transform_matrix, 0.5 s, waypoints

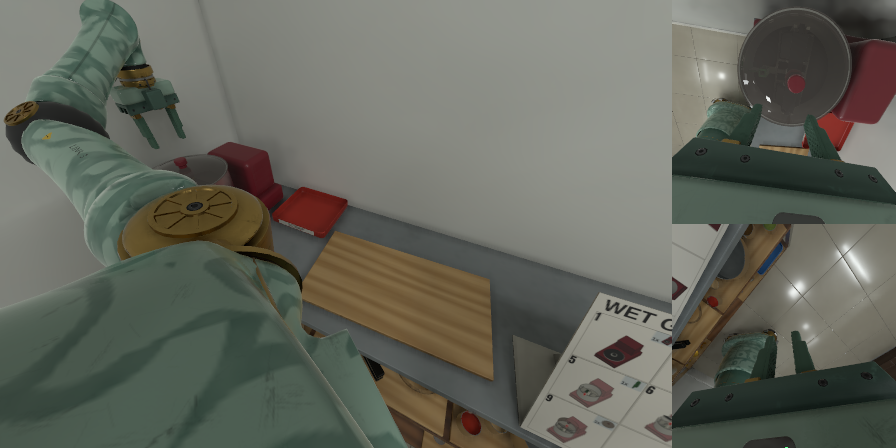R 498 -361 145, 0 0 -100, 10 -100 0, 22. L -21 780 355, 0 1 -100, 84 54 1, 60. Base. Head 64 43. Camera 110 75 599, 32 66 -68, 90 -44 0
right matrix: 0.995 0.095 -0.002 0.498 0.095 -0.995 -0.003 -0.361 -0.002 0.003 -1.000 0.145; gripper: 0.022
left matrix: -0.543 0.840 0.002 -0.021 0.840 0.543 0.013 0.780 0.010 0.009 -1.000 0.355; gripper: 0.060
base: 0.000 0.000 0.000
head: 1.119 0.752

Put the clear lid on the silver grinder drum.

right matrix: 0.995 0.095 -0.003 0.498 0.095 -0.995 -0.002 -0.361 -0.003 0.002 -1.000 0.145
left matrix: -0.543 0.840 0.007 -0.012 0.840 0.543 0.004 0.733 -0.001 0.008 -1.000 0.380
